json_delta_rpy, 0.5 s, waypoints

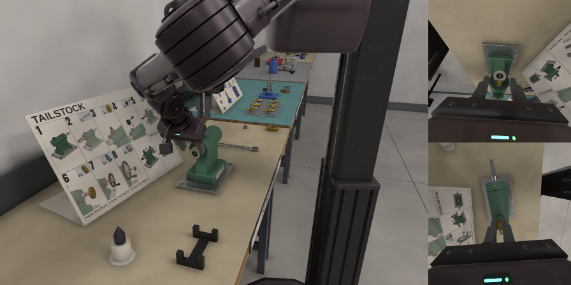R 301 -63 214, -1 0 -100, -95 31 1, 12. L 326 27 150, -17 -59 -79, 96 -29 0, 46. Base. Camera 212 817 494, 6 -92 -38, -100 -7 0

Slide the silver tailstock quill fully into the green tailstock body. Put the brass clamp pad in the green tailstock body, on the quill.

{"right": {"position": {"x": 2.8, "y": 11.3, "z": -12.5}, "rotation": {"roll": 0.0, "pitch": -0.4, "yaw": 0.0}, "grip": 0.00}, "left": {"position": {"x": 44.9, "y": 101.1, "z": 26.2}, "rotation": {"roll": 12.7, "pitch": -4.6, "yaw": -5.4}, "grip": 0.44}, "base": {"forward": 0.0, "left": 0.3, "turn_left": 0.0}}
